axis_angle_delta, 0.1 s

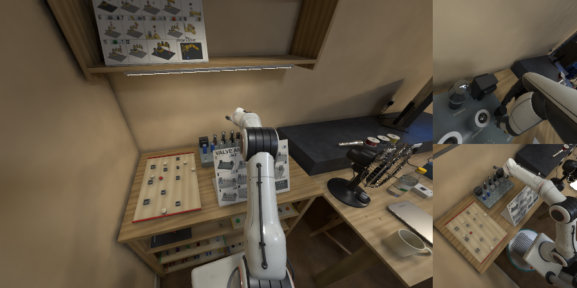R 771 -304 917, 0 0 -100, 40 -92 0, 16, tips 23 40 177, 23 91 179, 10 63 99, -14 59 88, -31 58 80. Base. Camera 26 132 1545, 77 -21 -61, -27 -96 0

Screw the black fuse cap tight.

position: 0.0 0.0 0.0; gripper: 0.8; thumb: -1.9 0.7 0.0; index: 1.7 -0.6 0.0; middle: 0.0 0.0 0.0; ring: 0.0 0.0 0.0; little: 0.0 0.0 0.0
base: 0.0 0.0 0.0
